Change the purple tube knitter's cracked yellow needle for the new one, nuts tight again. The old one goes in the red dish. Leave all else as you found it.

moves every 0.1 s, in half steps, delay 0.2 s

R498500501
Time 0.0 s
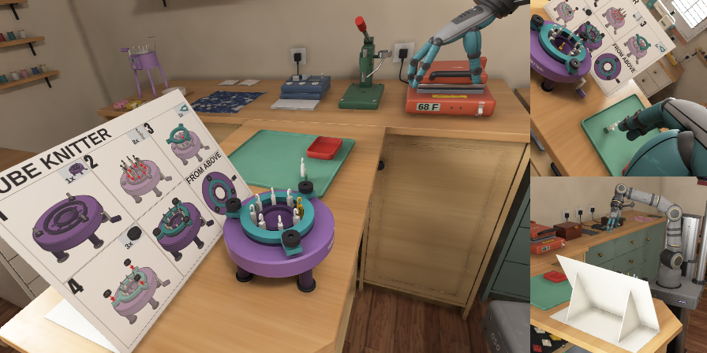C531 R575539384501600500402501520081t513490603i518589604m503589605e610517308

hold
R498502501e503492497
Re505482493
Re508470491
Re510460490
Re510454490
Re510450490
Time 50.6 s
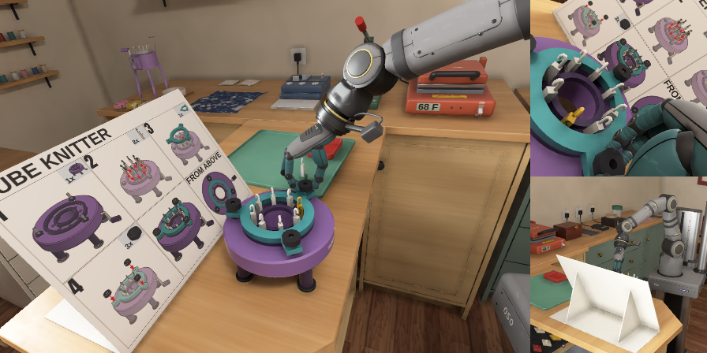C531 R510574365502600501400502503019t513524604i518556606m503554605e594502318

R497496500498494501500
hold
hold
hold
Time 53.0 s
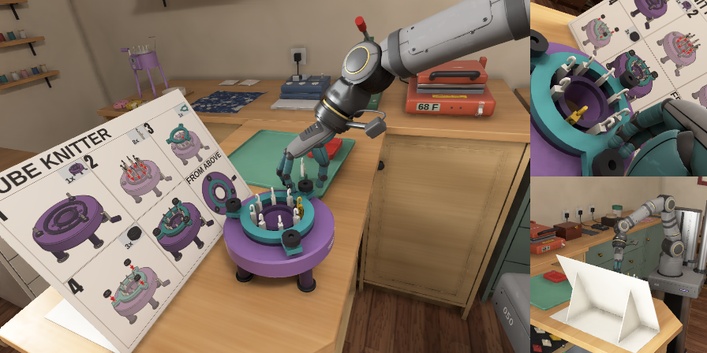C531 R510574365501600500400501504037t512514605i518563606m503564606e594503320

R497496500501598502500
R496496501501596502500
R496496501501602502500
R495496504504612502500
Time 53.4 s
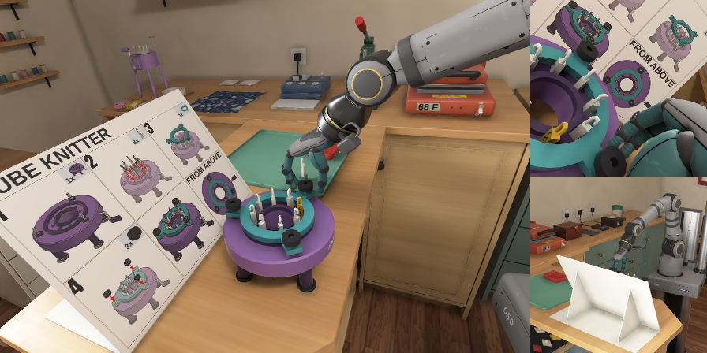C531 R510574365502600498418503557037t512515605i518563606m503564606e595501313

R497496505506622501500
R499498506506628501500
R498498504504630499500
R500498503503632497500
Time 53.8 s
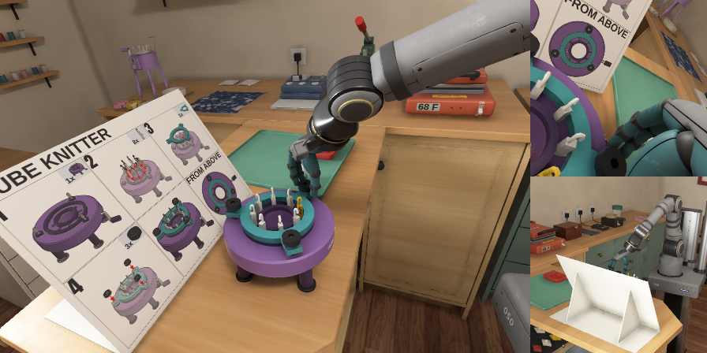C531 R510574365500600497464503593037t512515605i518563606m503564606e590502312

R499500498503616497500
R500500497503578497500
R500500497502540499500
R502500499
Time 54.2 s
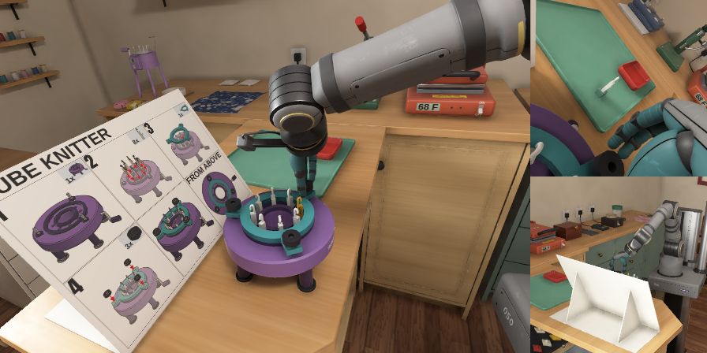C531 R510573366499600499535502594037t512515605i518563606m503564606e575509314

hold
hold
Rt500504500i500497500m500498500
Rt500507500i500494500m500494500
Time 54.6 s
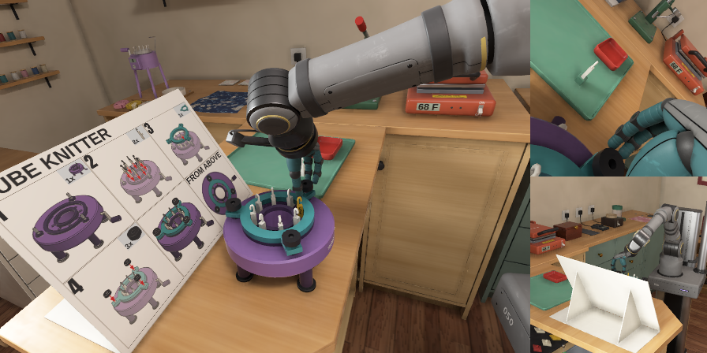C531 R510574365499600500550501586037t512515605i518563606m503564606e571511315

Ri500494500
Rt500506500i500493500m500494500
Rt500505500i500498500m500494500
Rt500505500m500494500
Rt500503499i500495499m500499499
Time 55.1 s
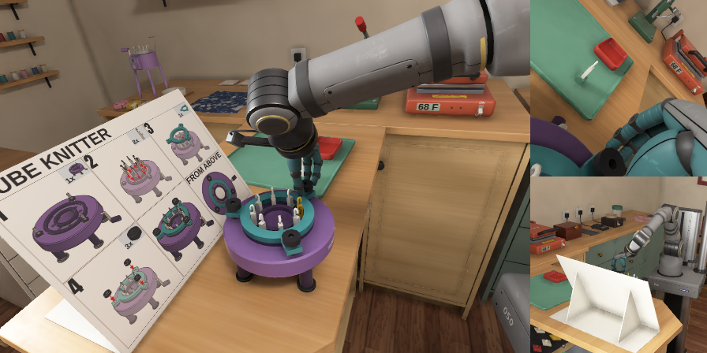C531 R510574366499600500550501586024t513521605i518558606m504558606e571511315

Rt501510497i499489497m500497498
R500500500500498500500t501514495i499486496m500496497
R498500501500468500500i499487496m500495498
R498498501500428500500t501515496
R500498500500394500500m501495499
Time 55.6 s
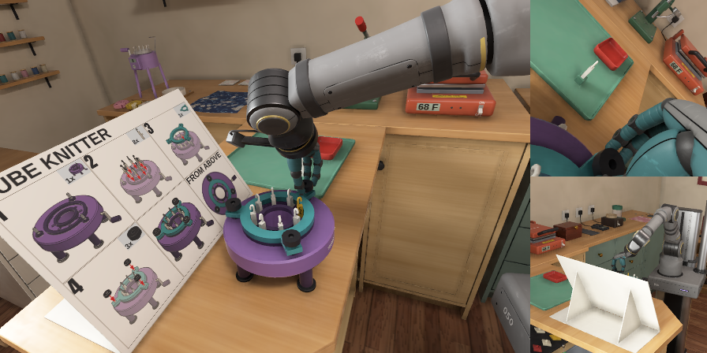C531 R510574366499600500550501586021t513523604i518557606m503556605e571511315

R500498500500376500500t502515496i500487497
R500498500500372500500t502518494i499486496m501494498
R500498500500370500500t502520494i499485496
R500500500500378500500t503521493i499485495
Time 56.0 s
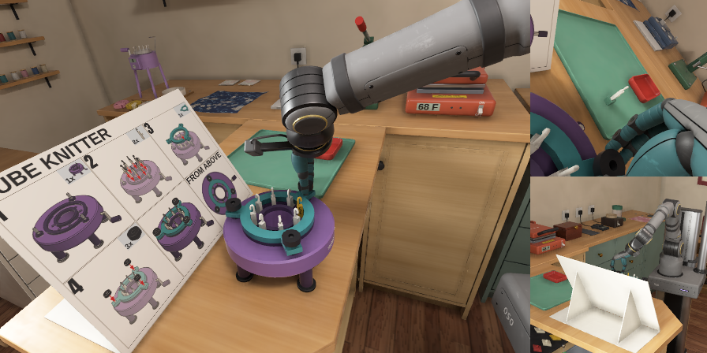C531 R510574366500600499504501600020t512523604i518556606m503555605e582505312

R500500500500388500500m500494498
R500500500501398502500i499484495
R500498500501402502500
R500500503501404502500
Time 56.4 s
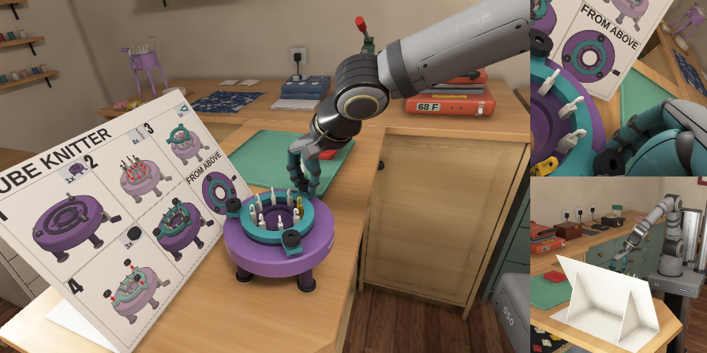C531 R510574365501600498439502579019t512524604i519556606m503555605e593501311

R498500501498400501500
R498500501498390501500e488514559
R498498501497396503500
R498498501498428504500
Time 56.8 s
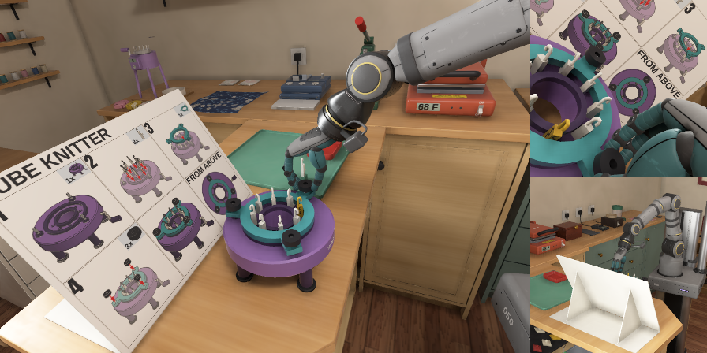C531 R510574365502600500407502536019t513524604i518556606m503555605e595501314

Rt500519494
R497498500498486501500
Rt499514495i499488496m501496498
Rt499514496
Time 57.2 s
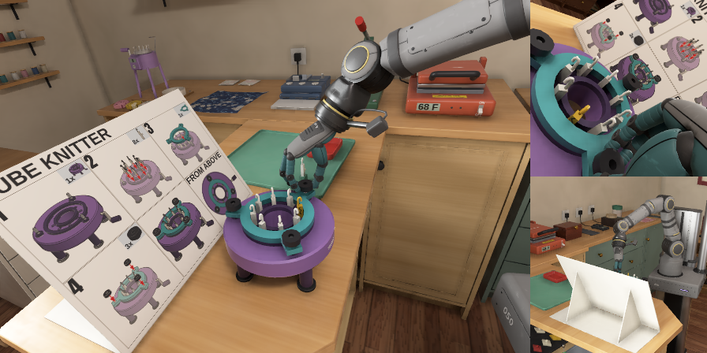C531 R510574365501600501400501492019t514524604i518556606m503555605e593503322

Rt499511497i499491497m501497499
Rt500505499i500497499m500499500
Rt501500500i500501500m499500500
Rt500499500i500501500m499501500
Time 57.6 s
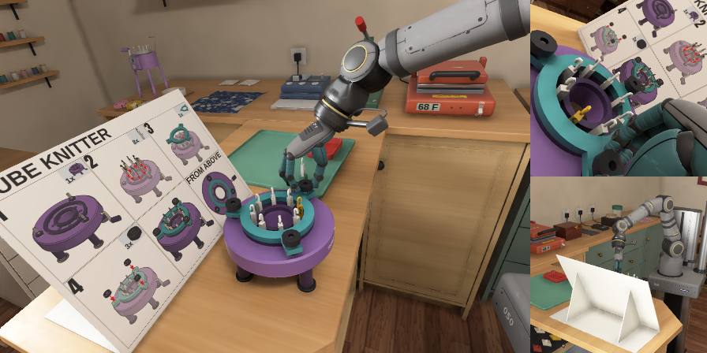C531 R510574365501600500401501490020t513523604i518555606m503555605e593504322

Rt500499500i500502500m500502500
Rt500498500i500502500m500503500
Rt500496500i500506500m500505500
Rt499493500i499506500m500506500
Rt499495500
Rm501503500
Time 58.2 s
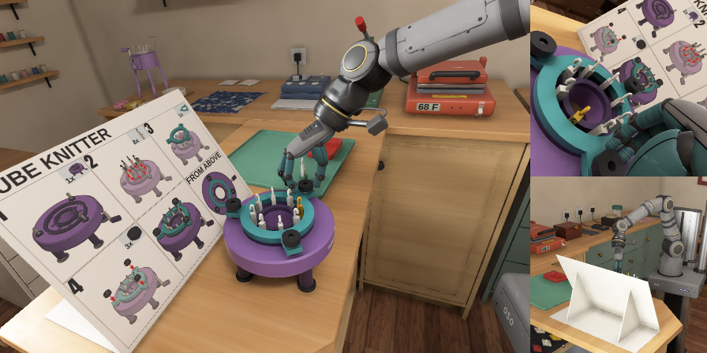C531 R510573365501600500401501490029t514519605i519561606m503560605e593504323

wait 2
R500500500500504500500
R500502500500536500500
R498502501500576500500
R500500500500600500500
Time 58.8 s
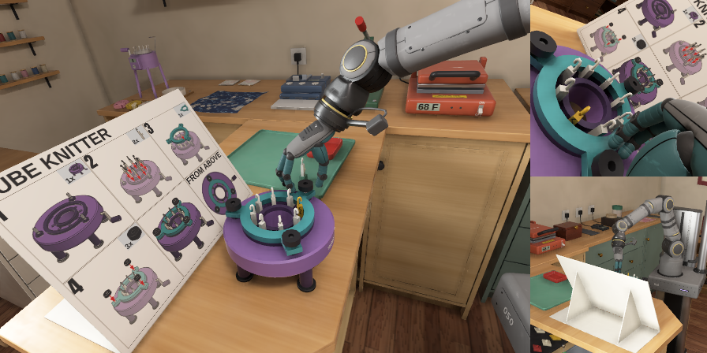C531 R510573365501600500400501490037t513515605i518564606m504564605e593504322

R500498500500604500500
R500496500501600502500
R497498500501596502500
R496496501501596502500
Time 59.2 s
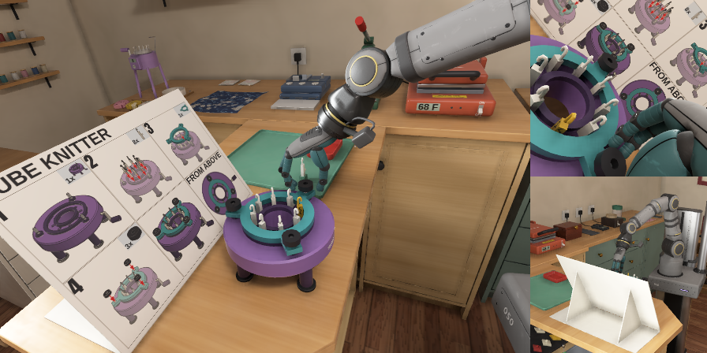C531 R510574365502600499407502535037t513515605i518564606m504564605e595501315

R497498503503602500500
R497496505504614502500
R497496505506624501500
R498496504506630501500
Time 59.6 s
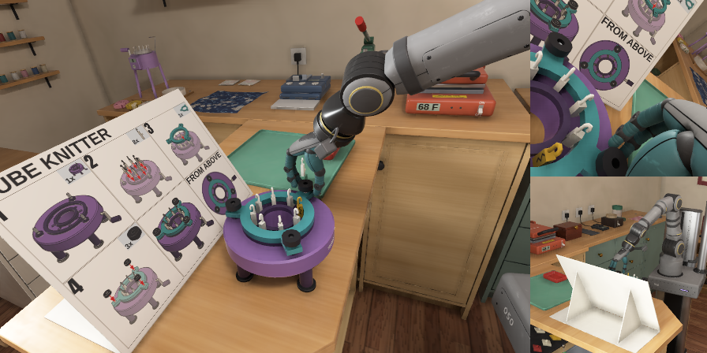C531 R510574365501600497438503579037t513515605i518564606m504564605e593501312

R500498503504632499500
R500498503503632497500
R500500500503610497500
R500500500502570499500
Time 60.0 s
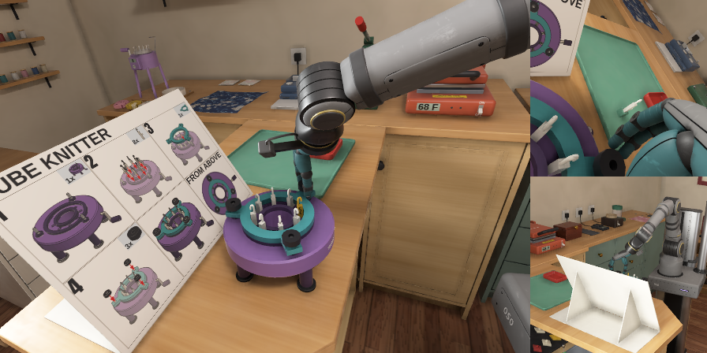C531 R510573366499600498504502600037t513515605i518564606m504564605e582505313

hold
hold
hold
hold
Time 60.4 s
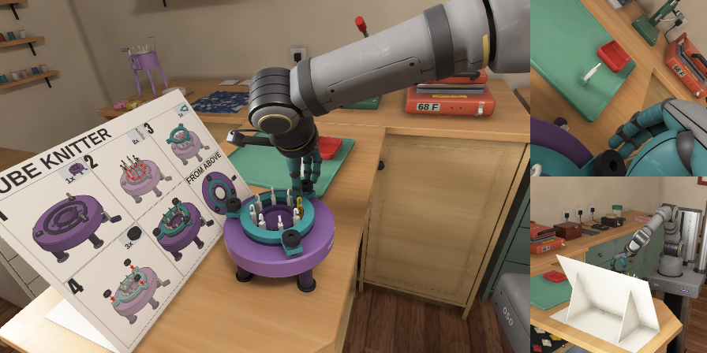C531 R510573366499600500549501587037t513515605i518564606m504564605e572511315

R500500500t500504500i500496500m500497500
Rt500506500i500493500m500495500
Rt500506500m500495500
Rt500506500i500493500m500495500
Rt500505500i500493500m500495500
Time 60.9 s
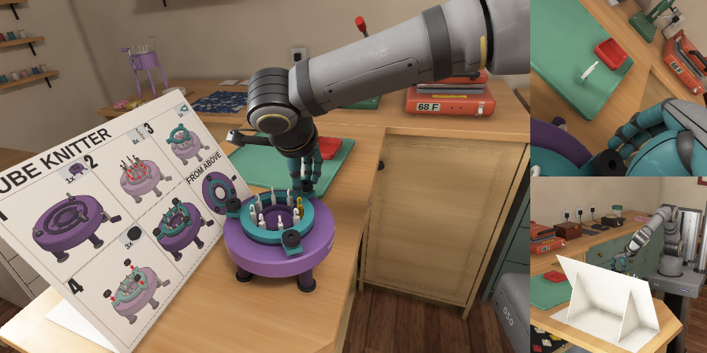C531 R510573366499600500550501586031t513517605i518561606m504561605e571511315

Rt500505500i500498500m500495500
R500500500499494498500t500500499i500499499m500495500
R498500501499460498500t500506498i500493498m500499499
R498500501500420500500t501513496i499487496m500497498
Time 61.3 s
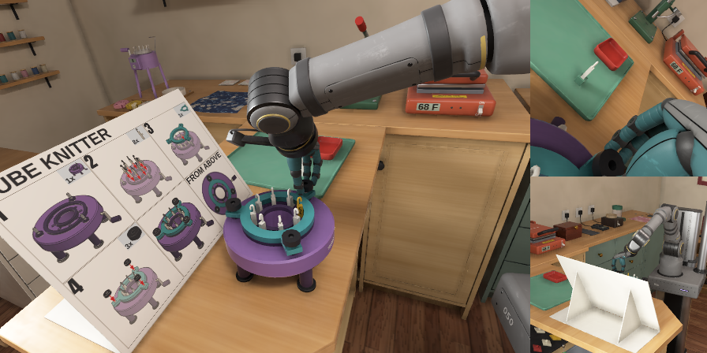C531 R510573366499600500550501586022t513521605i518556606m504556606e571511315

R500500500500390500500t501517496i499486497m500496498
R502500499500376500500t501516496i499488497
R502500499500372500500t501517495
R503500500500372500500t501518494i500486495m500495498
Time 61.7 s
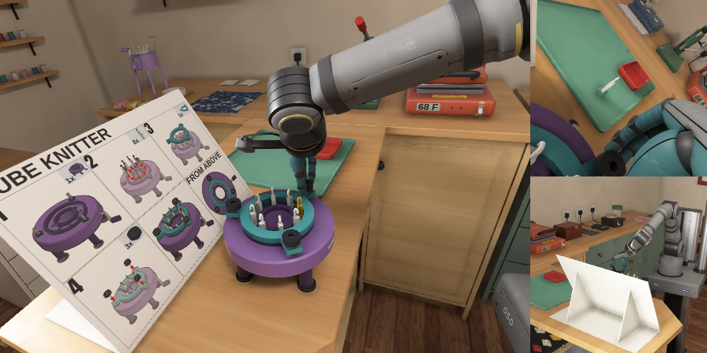C531 R510574366500600499518501598020t513522604i518554606m503555605e579507314

R503500500500380500500t501520494i499485495
R503500500501390502500t501520493i499484494m501494497
R503500500501398502500m501494498
R503500503501402502500
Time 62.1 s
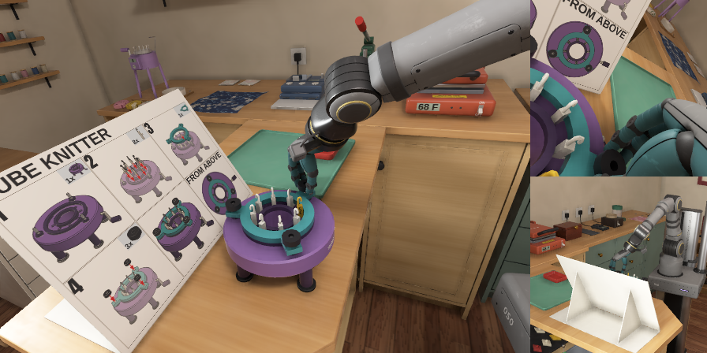C531 R510574365501600498450502586019t514523604i518554606m503555605e592502312

R503500503498404501500
R501500504498398501500
R498500504498388501500
R498496504498402504500t499518494m500493497
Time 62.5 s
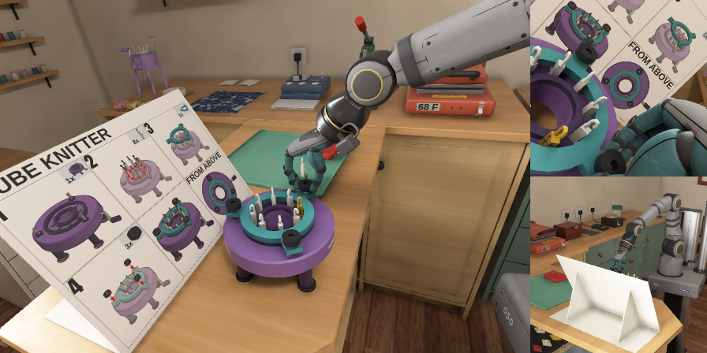C531 R510574365502600500411502546019t514524604i518555606m504556605e595501313

R498494504498436504500
hold
hold
R498498504498496501500
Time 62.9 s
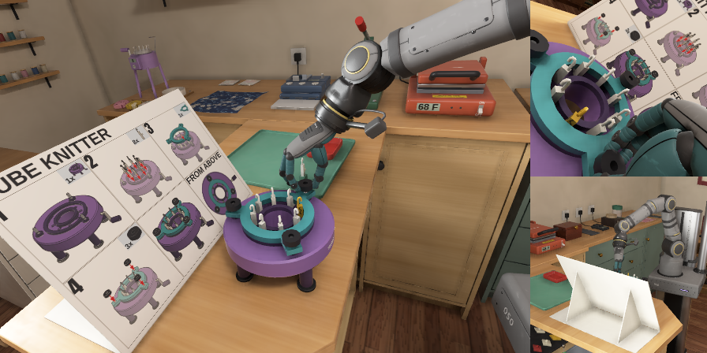C531 R510573365502600501400502495019t514524604i518554606m503555605e593503321

hold
hold
hold
R497492503
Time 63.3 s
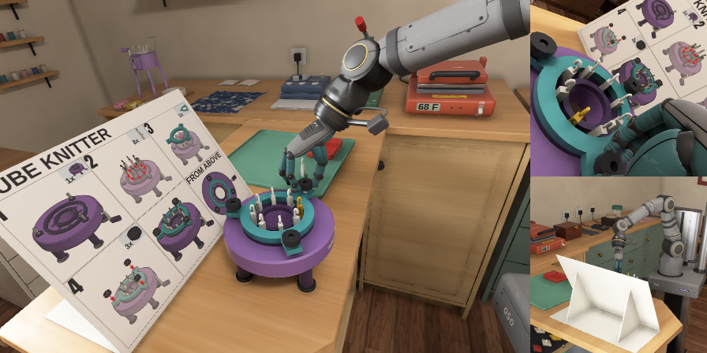C531 R510573365501600501401501490019t514523604i518554606m503555605e593503322

R497488503
R497482503
R498478501
R498470501
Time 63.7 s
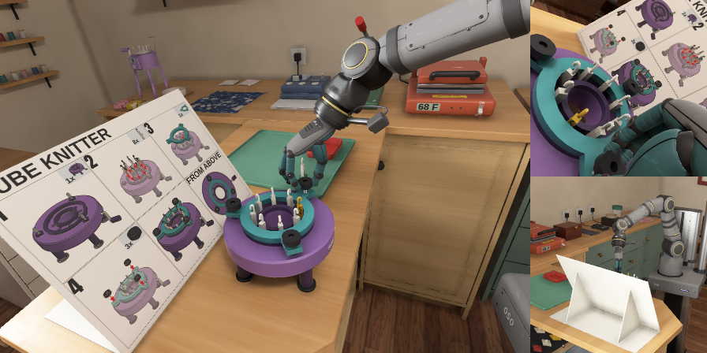C531 R510572365501600500401501489019t513523604i518554606m503555605e593503322

R501466504499502498500
R506476529499514498500
R514494558500528500500
R521510579500538500500
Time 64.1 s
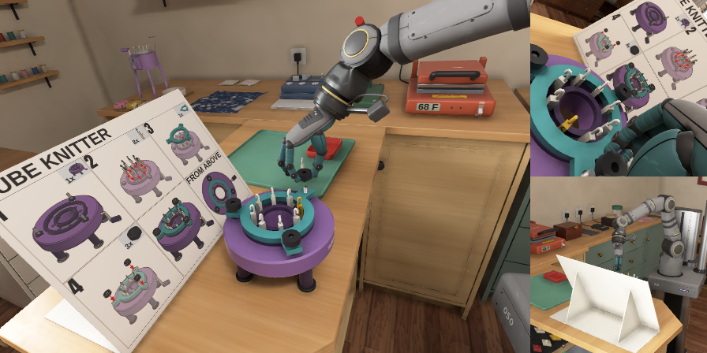C531 R510567365501600500400501490019t512523604i518553605m503555605e593503321

R522516590500542500500
R524516592500544500500
R523518595500544500500
R526518595500544500500
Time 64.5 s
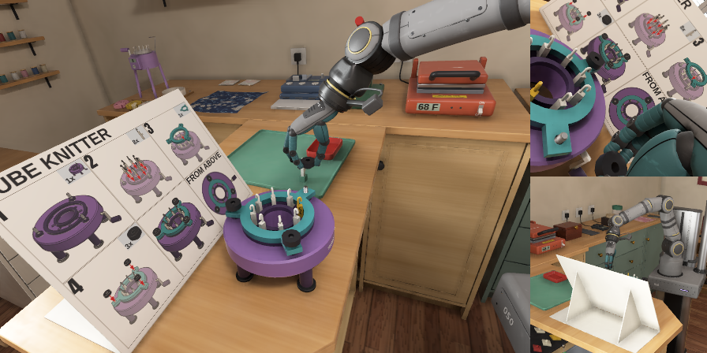C531 R513568377501600500401501511019t512523604i518553605m503555605e593504323

R524518596500544500500t502520493i499486495m501493498
R524520596502544499500
R523520595503544500500
R526520595503544500500
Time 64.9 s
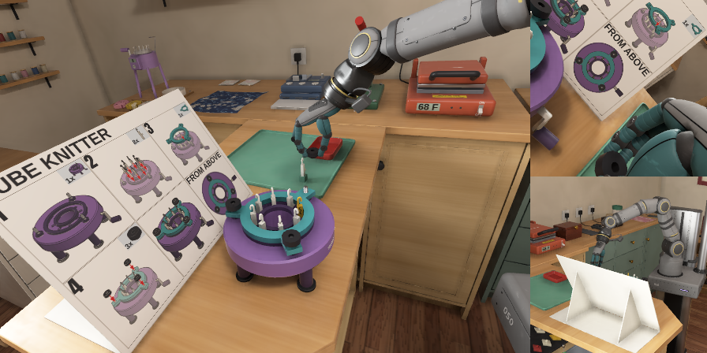C531 R518571393501600499406501535019t511523604i518554605m503555605e591506327

R526520592501544502500
R522530580500536500500t504520493
R516538567500528500500
R514546558502522499500
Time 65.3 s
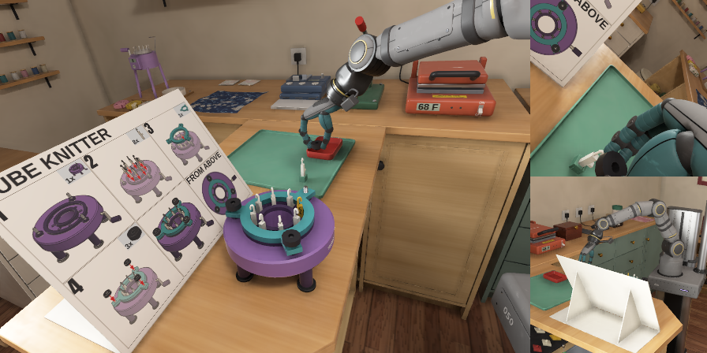C531 R522575408500600499418501557019t511523604i518554605m504556605e588509332

R513548554502520499500
R513548551503518500500
R512550547501516502500
R507552533501512502500
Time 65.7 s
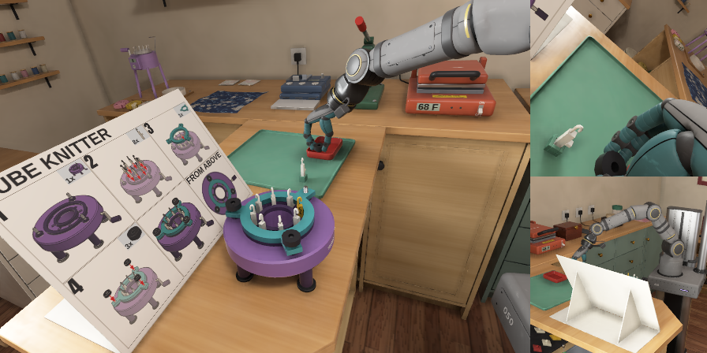C531 R525582418501600499426501567019t512523604i518554605m504555605e584513337

R504554517
R499554506
R498552501
R498538501
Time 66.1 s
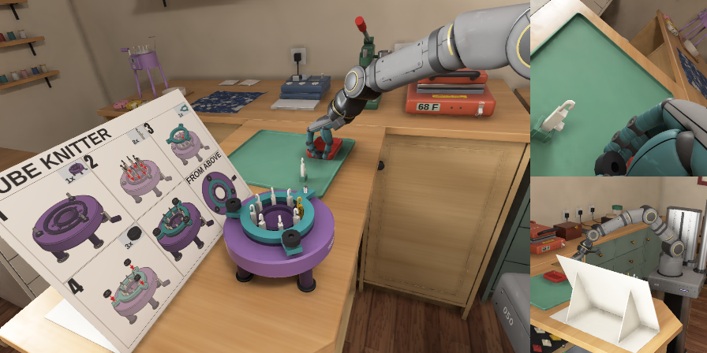C531 R526591423500600499430501572018t513523604i518554605m504555605e582518342

hold
hold
hold
R500500500
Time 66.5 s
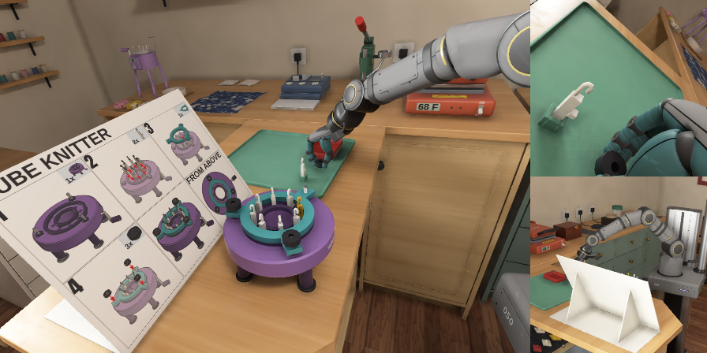C531 R526597423500600499430501572018t513523604i518554605m504555605e582520344

hold
hold
hold
R500498497
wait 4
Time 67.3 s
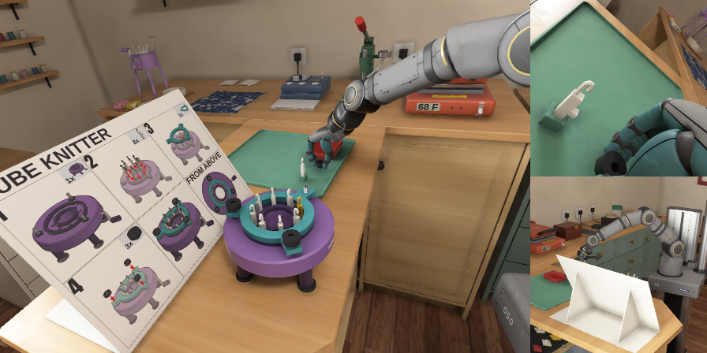C531 R526597423500600499430500572018t513523604i518554605m504555605e582520344

R500506500
R500512500
R500518500
R500518500
hold
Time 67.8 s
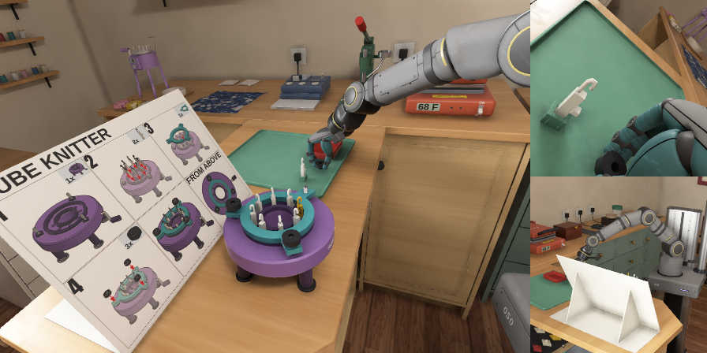C531 R526598423500600500430500572018t513523604i518554605m504555605e582520344

R500506500
hold
hold
Rt502515496i500489497m500494498
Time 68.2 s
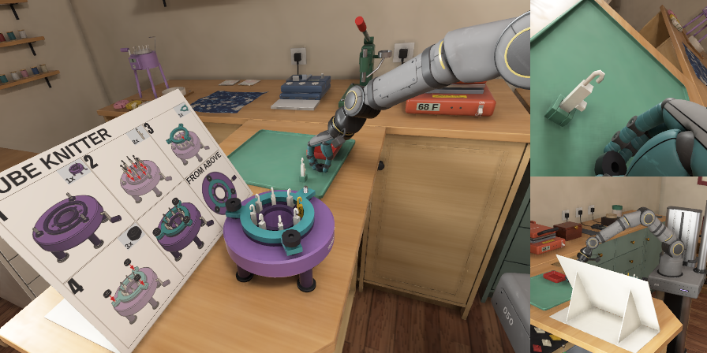C531 R526600423500600499430500572018t513523604i518554605m504555605e582521345

Rt501505499i500496499m500498499
Rt500499500i500501500m500501500
Rt500499500i499501500
Rt500499500i499502500m500502500
Rt500498500i500502500m500503500
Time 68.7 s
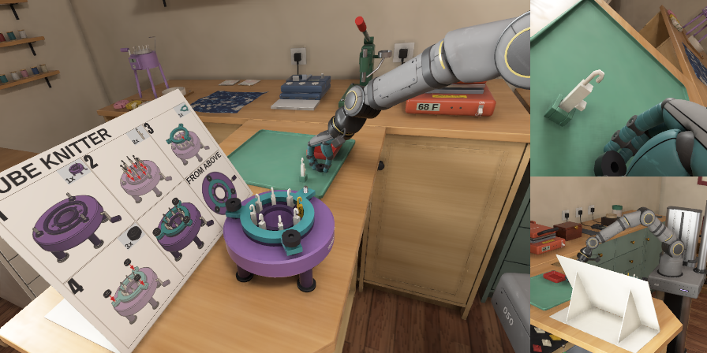C531 R526600423500600500430500572022t513521604i518555606m504556605e582521345

Rt500495500i500507500m500506500
Rt500492500i500510499m500507500
Rt500494500i500507499
Rt500497500
